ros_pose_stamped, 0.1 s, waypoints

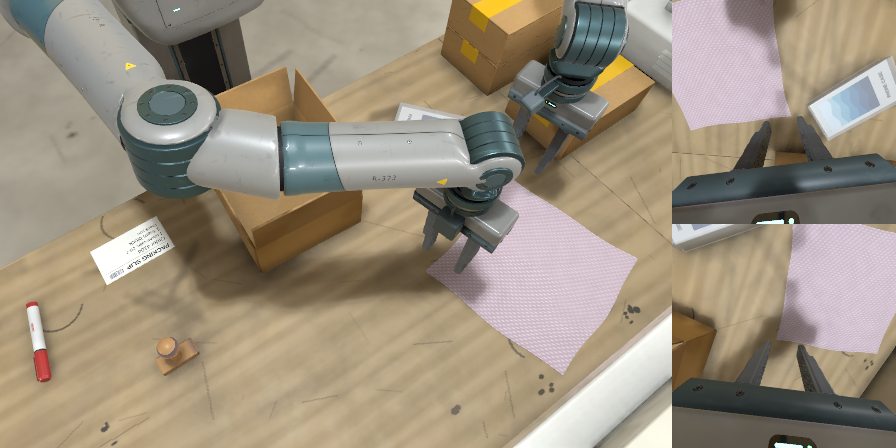R 692 75 86, 0 0 -100, 97 24 0, 49. L 632 310 88, 0 0 -100, -97 -24 0, 49. Camera 885 -258 809, -40 27 -88, 57 82 -1
right_pose: {position: {x: 0.6919, y: 0.0755, z: 0.0860}, orientation: {x: 0.618, y: 0.786, z: 0.002, w: 0.000}}
right_gripper: {position: 0.0490}
left_pose: {position: {x: 0.6318, y: 0.3095, z: 0.0875}, orientation: {x: -0.786, y: 0.618, z: 0.002, w: 0.000}}
left_gripper: {position: 0.0490}

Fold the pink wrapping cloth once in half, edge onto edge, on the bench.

right_pose: {position: {x: 0.6934, y: 0.0765, z: 0.0427}, orientation: {x: 0.618, y: 0.786, z: 0.002, w: 0.001}}
left_pose: {position: {x: 0.6344, y: 0.3102, z: 0.0441}, orientation: {x: -0.786, y: 0.618, z: 0.001, w: 0.000}}
